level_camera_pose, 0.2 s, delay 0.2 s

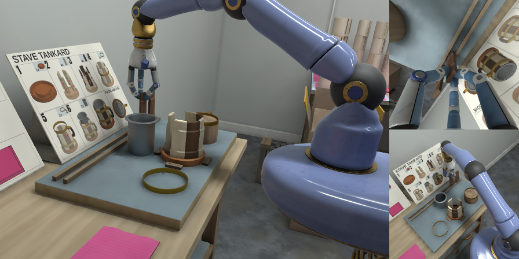R -146 286 1094, 0 100 0, -95 -1 30, 5, tips 0 -18 146, 5 3 145, -6 3 144. Base. Camera 1220, 3 33 94, 100 -9 0
R463572523500600500405499530005t500500500i500500500m500500500 B500500500

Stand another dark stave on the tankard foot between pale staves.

R467553519500600500413500549007t500517491i480488485m520488486
